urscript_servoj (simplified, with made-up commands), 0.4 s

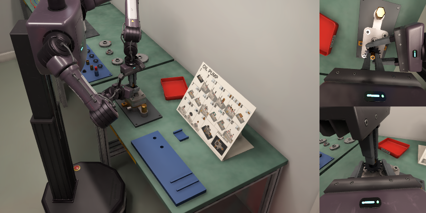R joints 47 29 -118 107 34 -21 44, 336 127 97, 46 80 -37, 87 -50 0, 54. L joints 101 33 -126 124 -60 -9 -58, 338 128 126, 0 0 -100, -81 -59 0, 12. Torso joints 896. Base. Camera 490 -1447 1256, 0 77 -63, 100 0 0
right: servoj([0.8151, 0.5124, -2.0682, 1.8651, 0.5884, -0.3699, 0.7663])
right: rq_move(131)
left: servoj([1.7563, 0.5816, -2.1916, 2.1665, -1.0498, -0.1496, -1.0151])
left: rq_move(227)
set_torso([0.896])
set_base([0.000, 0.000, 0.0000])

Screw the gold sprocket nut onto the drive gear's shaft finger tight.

right: servoj([0.8174, 0.5134, -2.0669, 1.8683, 0.5843, -0.3745, 0.7682])
right: rq_move(154)
left: servoj([1.7722, 0.5775, -2.2080, 2.1688, -1.0360, -0.1412, -1.9748])
left: rq_move(255)
set_torso([0.895])
